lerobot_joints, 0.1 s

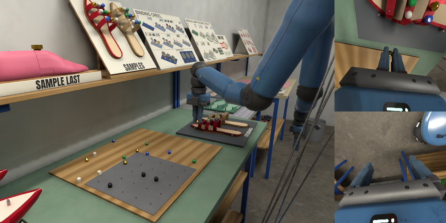R joints 86 0 70 0 -70 -86, 102 -539 680, 0 0 -100, 0 100 0, 94. L joints -30 21 85 0 -106 122, 495 -22 911, 0 1 -100, -100 -4 0, 12. Torso joints 745. Base. Camera 82 894 1243, 51 -81 -28, -85 -53 0
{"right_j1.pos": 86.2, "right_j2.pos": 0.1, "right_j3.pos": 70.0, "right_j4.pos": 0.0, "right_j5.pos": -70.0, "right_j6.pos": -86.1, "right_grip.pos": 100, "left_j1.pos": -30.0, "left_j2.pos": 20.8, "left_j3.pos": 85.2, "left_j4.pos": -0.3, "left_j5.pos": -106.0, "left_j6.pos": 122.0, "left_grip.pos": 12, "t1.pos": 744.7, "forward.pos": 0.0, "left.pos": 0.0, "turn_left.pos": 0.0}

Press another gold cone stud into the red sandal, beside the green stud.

{"right_j1.pos": 86.2, "right_j2.pos": 0.1, "right_j3.pos": 69.9, "right_j4.pos": 0.0, "right_j5.pos": -70.1, "right_j6.pos": -86.2, "right_grip.pos": 100, "left_j1.pos": -35.2, "left_j2.pos": 24.3, "left_j3.pos": 81.0, "left_j4.pos": 0.0, "left_j5.pos": -105.2, "left_j6.pos": 127.2, "left_grip.pos": 0, "t1.pos": 744.7, "forward.pos": 0.0, "left.pos": 0.1, "turn_left.pos": 0.0}
